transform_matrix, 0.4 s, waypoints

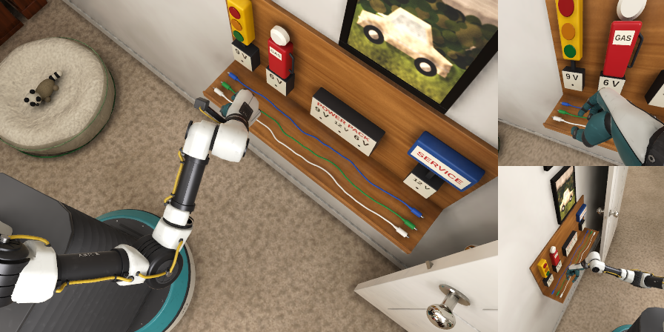R 581 -303 108, 20 57 -80, 96 -27 5, 12, tips 15 27 124, 15 66 125, 6 43 74, -10 40 66, -21 39 59. Base. Camera 178 -639 1105, 25 20 -95, 44 -90 -7
matrix: 0.186 0.961 0.205 0.581 0.778 -0.271 0.567 -0.303 0.600 0.054 -0.798 0.108; gripper: 0.012; thumb: 0.015 0.027 0.124; index: 0.015 0.066 0.125; middle: 0.006 0.043 0.074; ring: -0.010 0.040 0.066; little: -0.021 0.039 0.059
base: 0.000 0.000 0.000

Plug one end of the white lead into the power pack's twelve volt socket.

matrix: 0.237 0.953 0.189 0.638 0.754 -0.304 0.583 -0.264 0.612 0.005 -0.790 0.060; gripper: 0.013; thumb: 0.015 0.027 0.125; middle: 0.006 0.044 0.074; ring: -0.010 0.040 0.067
base: 0.000 0.001 0.000
